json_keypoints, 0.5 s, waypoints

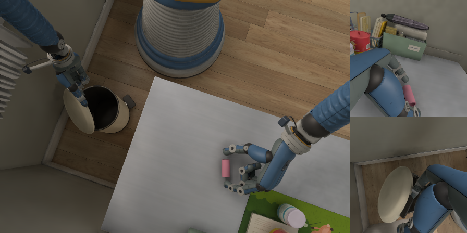R 650 -256 584, 56 52 -64, -36 -55 -75, 55, tips 26 19 198, 26 131 200, 11 70 119, -18 65 106. L 737 409 794, 23 -67 -70, -95 -32 0, 56, tips 27 -18 198, 27 -130 200, 10 -70 120, -19 -64 106. Camera 723 198 1659, -11 -3 -99, -32 95 1
{"right": {"points": [582.1, -317.4, 661.8, 663.4, -234.9, 612.7, 636.4, -276.3, 556.0], "thumb": [26.4, 19.3, 198.1], "index": [26.0, 130.8, 200.1], "middle": [10.5, 70.1, 119.4], "ring": [-18.3, 64.6, 106.2]}, "left": {"points": [709.8, 490.1, 878.8, 700.9, 397.2, 794.3, 773.1, 421.5, 794.3], "thumb": [26.9, -18.3, 198.2], "index": [26.8, -130.5, 200.0], "middle": [10.4, -70.2, 119.8], "ring": [-18.6, -64.4, 106.2]}}

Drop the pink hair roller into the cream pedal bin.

{"right": {"points": [582.9, -317.3, 661.4, 663.8, -234.4, 612.6, 637.3, -275.7, 556.0], "thumb": [26.4, 18.5, 198.3], "index": [26.9, 129.8, 199.1], "middle": [10.5, 70.0, 118.8], "ring": [-18.3, 64.5, 105.6]}, "left": {"points": [711.5, 486.5, 871.9, 708.4, 395.9, 786.8, 770.0, 416.9, 787.1], "thumb": [26.5, -25.2, 198.2], "index": [26.4, -121.0, 200.0], "middle": [10.2, -70.4, 120.0], "ring": [-18.6, -64.3, 106.9]}}
